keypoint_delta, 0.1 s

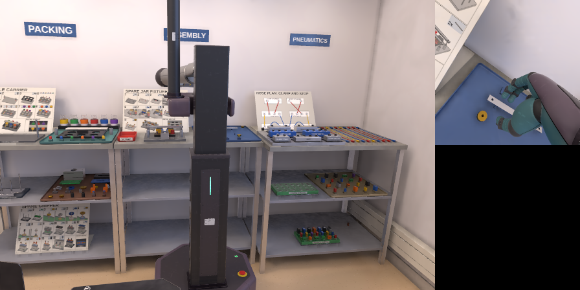R -47 357 2143, 0 100 -1, -15 1 99, 34, tips 15 22 125, 24 71 126, 7 71 126, -10 40 66, -22 39 60. Base. Camera 472, 1 25 97, 100 -3 0

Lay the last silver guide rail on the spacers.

R568518544499501505500501496t500500500i500500500m500500500r500500499l500500500 B500500500
